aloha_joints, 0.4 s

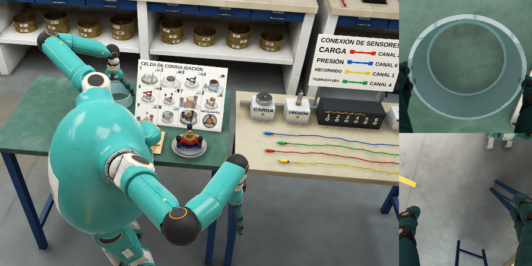R joints 64 110 -54 130 107 -81 -52, 296 -383 163, 0 0 -100, 0 100 0, 126, tips 0 -75 146, 12 74 147, -12 74 147. L joints 97 135 -119 117 -86 65 -34, 175 577 54, -1 1 -100, 86 -51 -1, 126, tips 0 84 140, 12 -80 143, -12 -80 143. Torso joints 486. Base. Camera -189 -1078 1260, 34 67 -66, 91 -42 4
[1.692, 2.354, -2.077, 2.043, -1.497, 1.132, -0.593, 1.00, 0.000, 0.084, 0.140, 0.012, -0.080, 0.143, -0.012, -0.080, 0.143, 1.125, 1.923, -0.944, 2.262, 1.869, -1.417, -0.902, 1.00, 0.000, -0.075, 0.146, 0.012, 0.074, 0.147, -0.012, 0.074, 0.147, 0.486, 0.000, 0.000, 0.000]

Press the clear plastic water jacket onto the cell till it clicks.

[1.688, 2.368, -2.040, 2.050, -1.485, 1.165, -0.598, 1.00, 0.000, 0.067, 0.147, 0.012, -0.066, 0.148, -0.012, -0.066, 0.148, 1.124, 1.923, -0.944, 2.262, 1.869, -1.417, -0.902, 1.00, 0.000, -0.075, 0.146, 0.012, 0.074, 0.147, -0.012, 0.074, 0.147, 0.486, 0.000, 0.000, 0.000]
